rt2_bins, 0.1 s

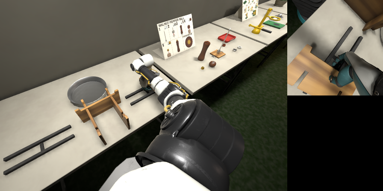R 357 -627 36, -21 -58 -79, 27 74 -62, 33, tips 15 23 125, 23 71 126, 6 71 125, -10 40 66, -21 39 60. Base. Head -55 50. Camera 35 -70 702, 37 -52 -77, -82 -57 0

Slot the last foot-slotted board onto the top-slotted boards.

0 127 127 127 128 128 128 169 128 128 128 128 128 128 128 128 128 128 128 128 128 128 128 128 128 128 128 128
